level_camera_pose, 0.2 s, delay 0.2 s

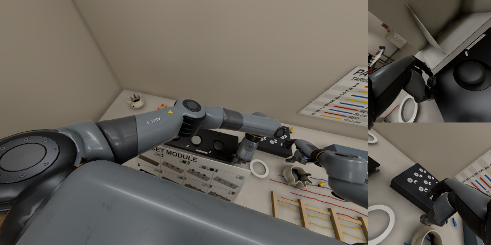R 499 580 196, -1 100 0, 27 0 96, 52, tips 17 12 124, 27 81 124, 6 81 125, -13 40 67. L 266 629 194, 0 100 0, 38 0 92, 23, tips 17 -20 123, 26 -73 125, 6 -44 75, -13 -41 66. Base. Head 17 57. Camera 686, 0 84 54, 100 0 0
R625645299499600500527500596052t500500500i500500500m500500500r500500500 L566657298500600500538500592023t500500500i500500500m500500500r500500500 B500500500 E500500

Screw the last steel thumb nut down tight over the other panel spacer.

L566657299500600501500499600023r500500499
